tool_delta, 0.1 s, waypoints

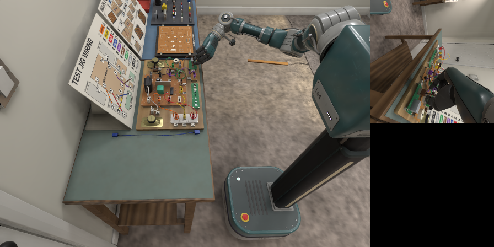R 61 707 865, -76 65 -3, 1 -4 -100, 8, tips 15 30 124, 15 63 125, 7 43 71, -10 41 63, -22 40 56. Base. Camera 1550, 1 82 57, 100 -1 0

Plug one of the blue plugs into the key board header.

R499501495500500500501t500500500i500500500m500500501r500500502l500500502 B500500500
